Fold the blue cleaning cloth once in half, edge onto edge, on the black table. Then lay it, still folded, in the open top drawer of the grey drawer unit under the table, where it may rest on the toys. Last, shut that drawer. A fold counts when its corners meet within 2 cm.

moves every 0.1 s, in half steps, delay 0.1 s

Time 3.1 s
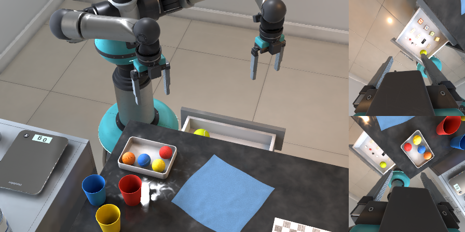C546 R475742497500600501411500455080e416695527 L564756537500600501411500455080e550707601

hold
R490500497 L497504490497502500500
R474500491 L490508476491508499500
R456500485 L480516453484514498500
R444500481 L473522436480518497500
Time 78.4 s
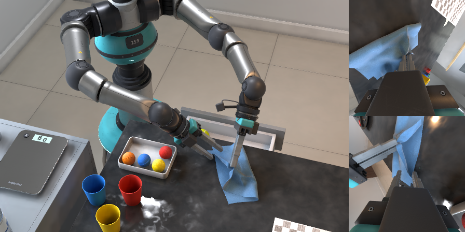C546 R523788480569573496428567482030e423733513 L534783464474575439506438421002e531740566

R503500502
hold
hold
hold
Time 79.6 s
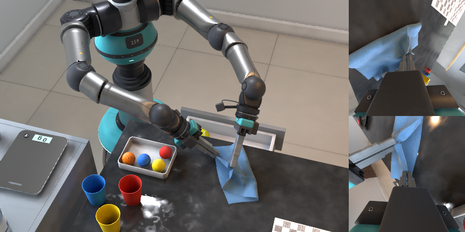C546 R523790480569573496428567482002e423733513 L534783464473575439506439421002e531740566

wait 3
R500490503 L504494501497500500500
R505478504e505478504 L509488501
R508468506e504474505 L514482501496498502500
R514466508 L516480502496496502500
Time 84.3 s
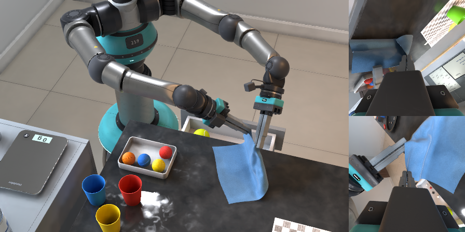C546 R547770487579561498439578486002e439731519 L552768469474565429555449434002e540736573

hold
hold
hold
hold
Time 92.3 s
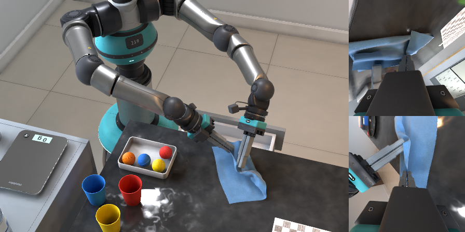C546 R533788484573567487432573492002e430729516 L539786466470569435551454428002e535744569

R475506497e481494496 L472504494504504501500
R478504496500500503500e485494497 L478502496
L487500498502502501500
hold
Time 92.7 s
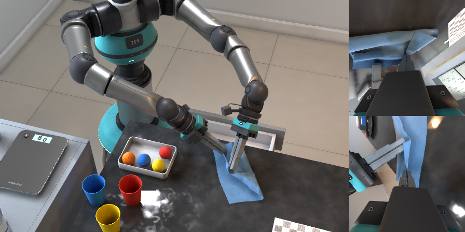C546 R528789483572568487431572492002e426727515 L533786465468571437549456425002e533743567

hold
hold
hold
R497502500504492501500 L496502499
R494504498510484503500 L491506499
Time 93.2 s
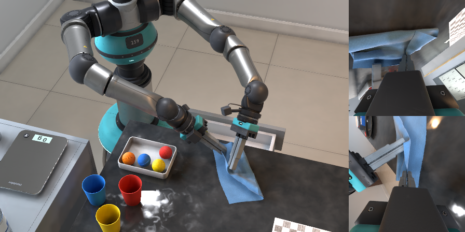C546 R528789483572568488431572491002e426727515 L533786465468571437549456425002e532743567

R491506496513480502500 L488508496
R492506497516478502500 L486510495
R494506498514480501500 L486508495502500501500
R496506499512482501515 L491508496502500501518
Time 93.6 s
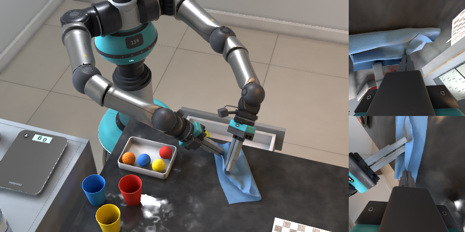C546 R527790482572570506431572489002e426737514 L530788464468571437549456425002e532744567

R499502502506488502500 L494504498
R503496502
R506494499
R504494498
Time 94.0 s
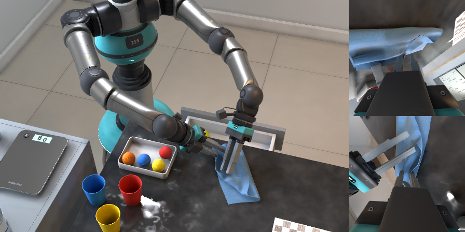C546 R527790483570569514432572487017e431740515 L529788463467571438549457425020e531744566

R490496497
R472494494 L502498501
R463488493 L502488504
R464476496 L502476507
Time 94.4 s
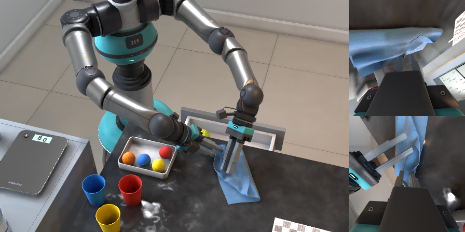C546 R523789482571570514432572487017e429740514 L529788464467571438549457425020e531744566

R460454500 L505470511
R454434506500500500504 L505470511
R444434509498500506500 L502476514501500498500
R434442506495500511512 L498484516506502495503
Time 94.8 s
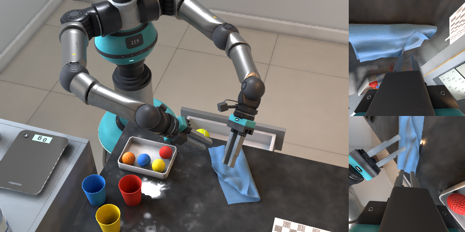C546 R514778482570570513431572487021e418734512 L530782466468571438549457425020e535742569

R420454504491498519500e445442507 L499494519514504488500
R407462502488496526510 L496498522520508480500
R401466500486496529500 L497500528525508476500
R400466498486498529511 L498500533525508476503e482462484
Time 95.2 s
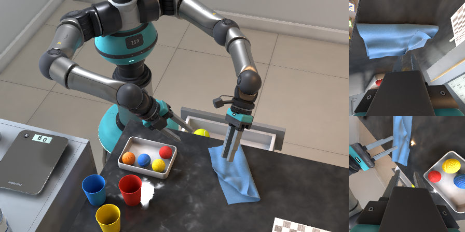C546 R496768483559581508422559481040e405721514 L530781470474581448542460418023e535737569

R395466498486498529500 L497502535526510474500
R395464498485498531510 L497500538529510474500
R397466499485496531500 L497502535529508474500
R397464499486496529510e461464526 L498502533526508474503
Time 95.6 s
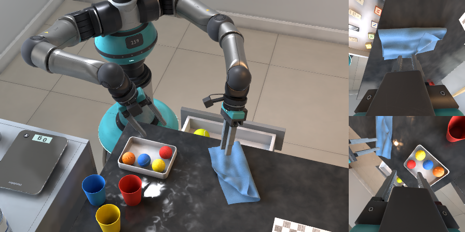C546 R473760483540592499411538474058e394712518 L529781478488594467529471409026e530730565

R397464499486498529500 L498504530525510476500
R398462497486498529510 L497506528525510476500
R401464497486498529500 L494516532524506480500
R408466497487498528504 L492528539521504485500
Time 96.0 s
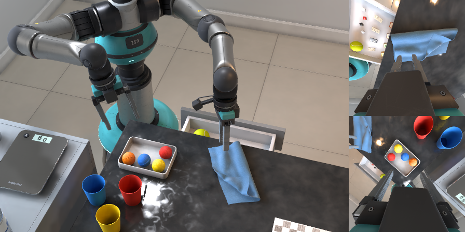C546 R451752483520597490406516470077e384706524 L529782484504599485519485403029e522728561

R428472500491498523500 L494532535517504490500
R451482499494498515500 L494528525513504492500
R474492498497500508500 L495516514508502496500
hold
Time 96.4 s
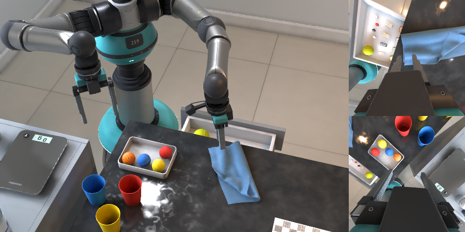C546 R437747483507598484405501468080e378704528 L527788491511599496515495401029e522729561

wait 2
L500500500
L498502499
L488514496
L478524496
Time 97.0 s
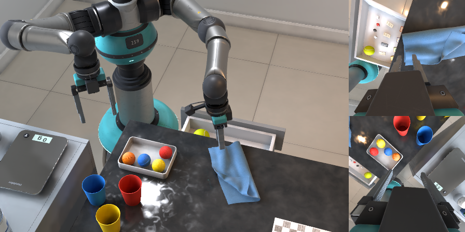C546 R437747483506598484405500468080e378704528 L527788491511599497515495401029e522729561

L482528497
L493528500
L500522500
L501512498
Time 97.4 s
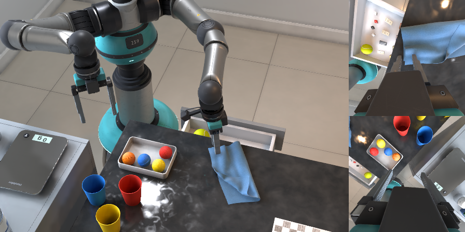C546 R437747483506598484405500468080e378704528 L524794491511599497515495401029e521732560

hold
L500510500
hold
L500508500500500500491
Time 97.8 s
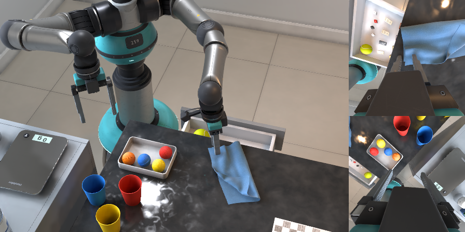C546 R437747483506598484405500468080e378704528 L524794491511599497516495401029e521732560

hold
L501508498
L502508501503500500497
hold
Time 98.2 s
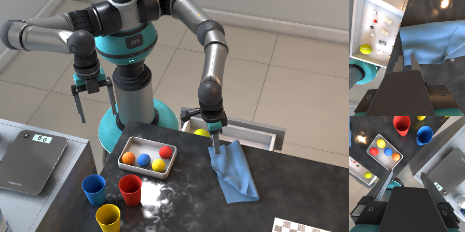C546 R437747483506598484405500468080e378704528 L524794490511599496516494401020e521732560

hold
L500508503500500500491
hold
hold
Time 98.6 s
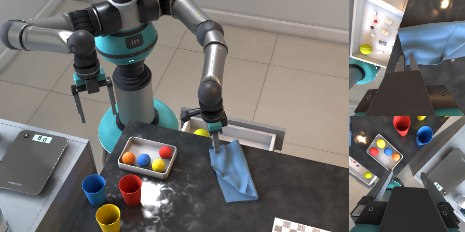C546 R437747483506598484405500468080e378704528 L524794490511599496516494401011e521732560

hold
L500510503503500500495
L500508503503500500495
hold
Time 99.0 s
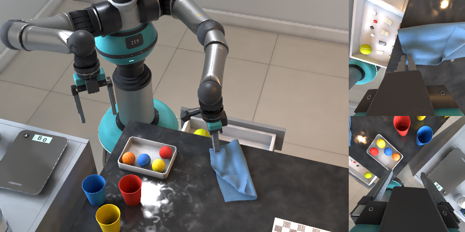C546 R437747483506598484405500468080e378704528 L524794491511599496516494401004e521732560

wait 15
L500508500
hold
hold
hold
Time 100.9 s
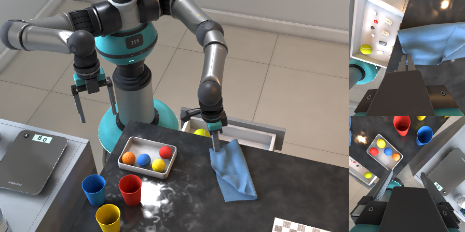C546 R437747483506598484405500468080e378704528 L524794491511599497516495401003e521732560

hold
L499510502
hold
hold
L500508500
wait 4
L499510502
hold
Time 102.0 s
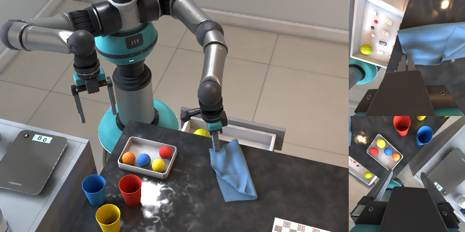C546 R437747483506598484405500468080e378704528 L524793491511599497516495401003e521732560

hold
L500508500
hold
hold
hold
